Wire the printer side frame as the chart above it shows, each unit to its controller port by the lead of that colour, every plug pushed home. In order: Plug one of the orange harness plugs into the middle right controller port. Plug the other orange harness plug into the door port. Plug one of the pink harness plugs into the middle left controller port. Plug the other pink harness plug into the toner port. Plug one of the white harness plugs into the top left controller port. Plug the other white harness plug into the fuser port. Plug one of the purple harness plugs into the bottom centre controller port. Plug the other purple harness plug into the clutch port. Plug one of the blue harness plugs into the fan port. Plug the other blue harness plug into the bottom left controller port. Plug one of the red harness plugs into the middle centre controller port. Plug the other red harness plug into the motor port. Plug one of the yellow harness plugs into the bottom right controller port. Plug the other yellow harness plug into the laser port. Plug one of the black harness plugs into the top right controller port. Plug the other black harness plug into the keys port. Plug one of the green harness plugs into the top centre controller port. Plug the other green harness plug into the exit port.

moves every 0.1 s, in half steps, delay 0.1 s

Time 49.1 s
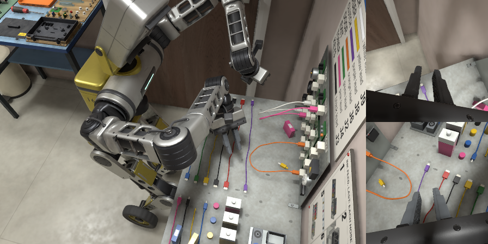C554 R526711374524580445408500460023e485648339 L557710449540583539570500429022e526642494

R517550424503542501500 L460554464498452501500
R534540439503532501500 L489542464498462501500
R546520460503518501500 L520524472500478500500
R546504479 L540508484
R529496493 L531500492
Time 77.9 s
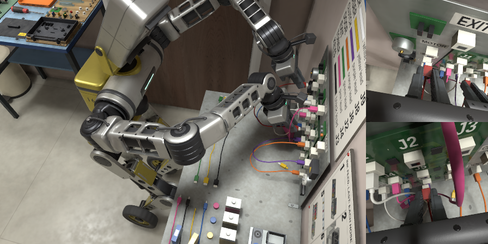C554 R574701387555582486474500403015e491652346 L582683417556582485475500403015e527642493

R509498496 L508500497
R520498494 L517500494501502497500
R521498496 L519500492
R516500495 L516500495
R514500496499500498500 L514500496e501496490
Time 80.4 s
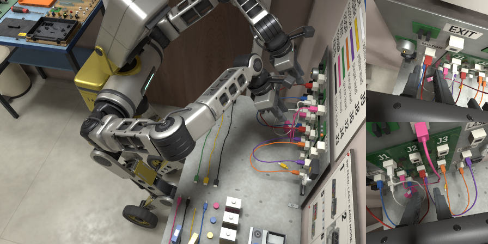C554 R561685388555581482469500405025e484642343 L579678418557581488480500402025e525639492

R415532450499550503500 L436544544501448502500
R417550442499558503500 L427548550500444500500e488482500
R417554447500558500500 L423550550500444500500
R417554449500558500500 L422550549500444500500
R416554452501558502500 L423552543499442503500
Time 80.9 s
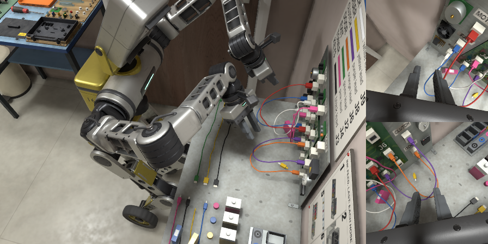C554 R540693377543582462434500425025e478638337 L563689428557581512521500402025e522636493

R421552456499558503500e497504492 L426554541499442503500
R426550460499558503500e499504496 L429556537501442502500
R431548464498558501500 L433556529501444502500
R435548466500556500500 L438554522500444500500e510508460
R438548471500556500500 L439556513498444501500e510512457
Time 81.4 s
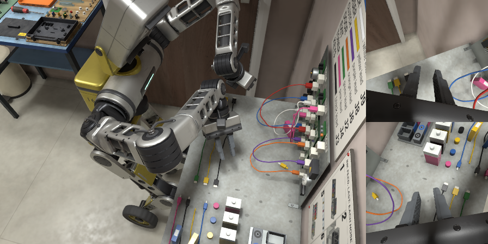C554 R518707365515582444404500474025e477640335 L542704439541582541571500429025e524636486

R441546476501556502500 L441558508498444501500
R449544483501554502500 L443556501498446501500
R456542491500548500500 L450552500500452500500
R469540496500534500500 L463548498500466500500
R484538498500520500500 L477542498498480501500
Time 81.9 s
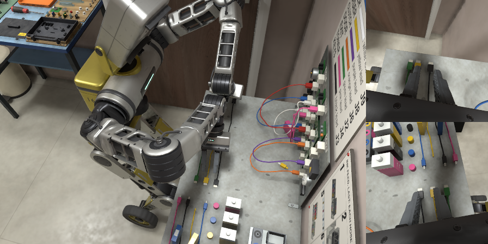C554 R504719360488582444402500520025e479646332 L528719441518582555595500469025e527642476

R494524499 L490524499
L497508499500498500500
hold
R500500500
R500502500 L502502499
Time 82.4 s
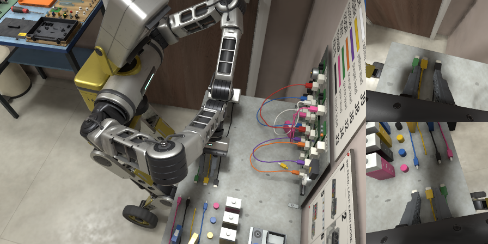C554 R503723360485582445403500526025e481649332 L526723441515582556597500475025e529645473

R500514500 L500514500
R499528498 L498528501
R497540499 L496540501
R496542501 L496542501
R498532501 L498532501
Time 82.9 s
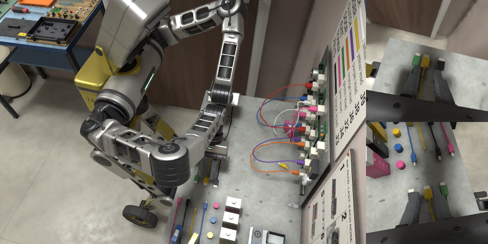C554 R502730360485582445403500526025e482652332 L525730441515582556597500475025e530648472

R500518500 L499518503500500500505
R500508500 L494508502
L488502503
L483500504
L484498505
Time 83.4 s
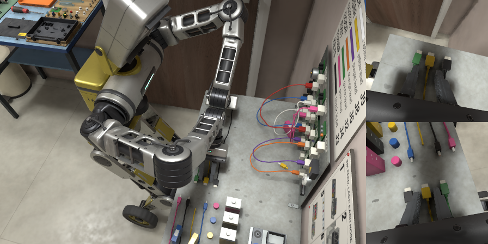C554 R502733360485582445403500526025e484654332 L523733441515582556597500475030e531651470

hold
hold
hold
L509500499500500500494
L517500503
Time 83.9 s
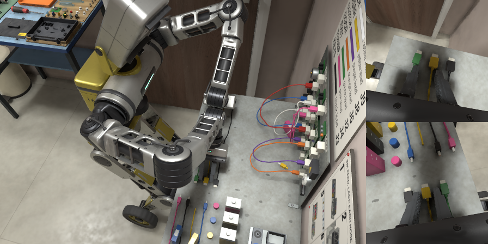C554 R502733360485582445403500526025e484654332 L522733442515582556597500475030e531650470

L517502511
L510502520e499492517
L506500520
L504500514
L503502508
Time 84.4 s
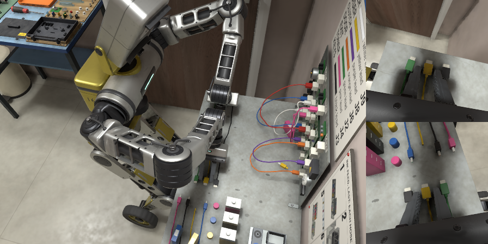C554 R502733360485582445403500526025e484654332 L525733445515582556597500475024e531649474

hold
hold
R500500500500500500475 L500500500500500500476
hold
hold
hold
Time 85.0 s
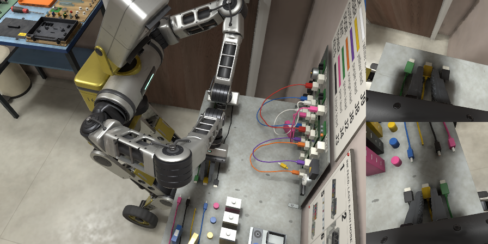C554 R502733360485582445403500526015e484654332 L525733446515582556597500475015e531649475

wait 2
R500474500 L499472498
R505444497500494500500 L502446492500504500500
R527426473500474500500e465454482 L515444471500524500500
R553424446500454500500e449454469 L528456451500546500500
R568424436500446500500 L532464436500558500500
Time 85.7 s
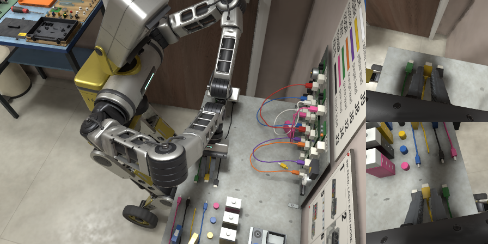C554 R505724358490582444402500518015e480649330 L526725444518582554595500468015e529645475

R570424442500442500500 L531466427500558500500
R573426450497440499500 L530466421500558500500
R573432455497440499500 L529466417500558500500
R570438461500442500500 L527468410499558498500
R568438465500442500500 L528468403499558498500e485488467
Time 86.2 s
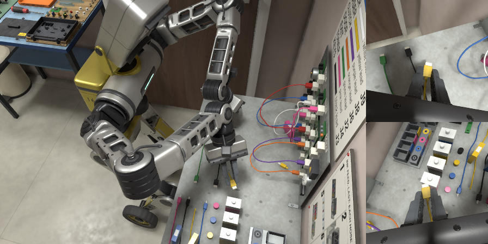C554 R523704343519582446406500466015e465642321 L534716424543582538565501424015e526641467

R567442471499440498500 L525470400500560500500
R566446476500440500500 L523472396500560500500
R564450485500442500500e480504487 L523476392500558500500
R562454488500442500500e487504492 L520478389499558498500
R558454493499440498500 L520482389497560499500
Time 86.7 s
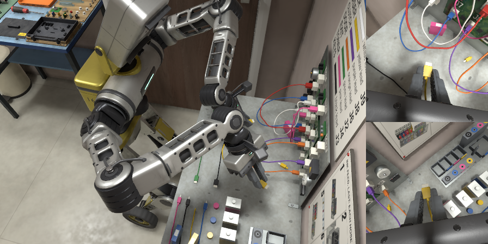C554 R541689335544582464437500423015e457643315 L541708397557582511517501401015e523640458

R553458501499444498500 L525486395498556501500
R547476517499460498500 L553508424500540500500
R540496529500476500500 L583530455499524498500
R530506528 L599544480498512501500
R519508521500496500500 L597546491
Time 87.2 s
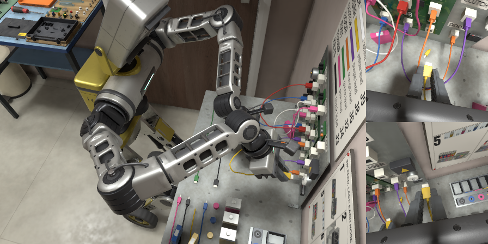C554 R553681337555582484472500404015e459645315 L550707375556582488478501403015e524647452

R509506513 L580538498
R505506508 L556530502
L530516502
L511506502
hold
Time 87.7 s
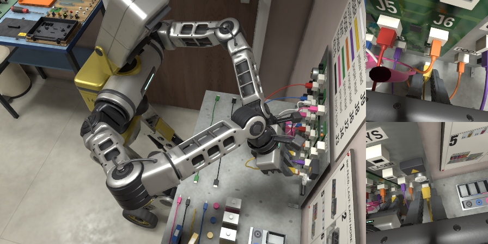C554 R557683341555582486475500403015e462645317 L570716372555582485474500403015e527657450

hold
hold
L511500498
L518500495499498498500
L518500495
L515500497
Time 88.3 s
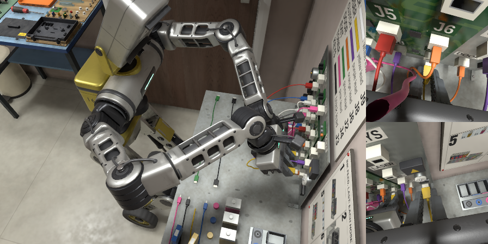C554 R557683341555582486475500403015e462645317 L572716372556582485475500403015e527658449

L515500497
L518500498
L519500497
L521500496
L517500496
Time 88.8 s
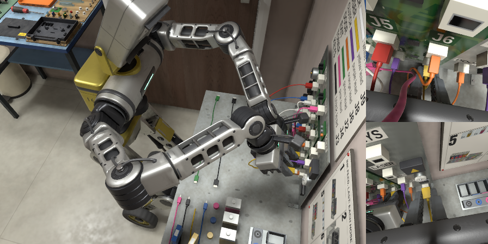C554 R557683341556582486475500403015e462645317 L575716372556582486475500403015e527659448

L519500497
hold
hold
L509500499
L503500501499500496514
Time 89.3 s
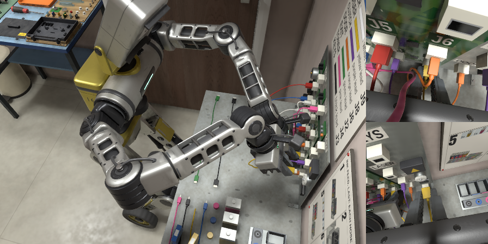C554 R557682341556582486475500403015e462645317 L575716371555583486475500403015e526659448

L501498502499500496510
L501498502499500498500
hold
L497496499
L484480501
